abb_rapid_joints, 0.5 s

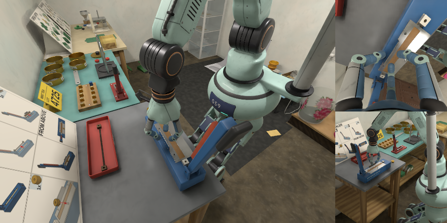R joints -8 19 116 -3 35 -159, 402 60 97, 0 0 -100, -98 18 0, 30, tips 0 -23 146, 20 12 147, -20 12 147. Torso joints 218. Base. Camera 586 342 498, -42 -61 -67, -81 58 -2
MoveAbsJ [-8.1,19.0,116.4,-2.7,34.7,-159.3], vmax, fine, tool0;
g_MoveTo 30.4;
Set_thumb [0.0,-23.2,146.2];
Set_index [20.3,11.7,146.9];
Set_middle [-19.9,11.6,146.8];
Set_torso [217.9];
Set_base [0.0,0.0,0.0];

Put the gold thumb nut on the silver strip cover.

MoveAbsJ [1.8,14.6,121.3,0.6,33.9,-160.2], vmax, fine, tool0;
g_MoveTo 37.6;
Set_thumb [0.0,-27.1,146.9];
Set_index [22.3,12.7,146.9];
Set_middle [-23.6,13.1,146.8];
Set_base [-0.1,0.1,0.0];
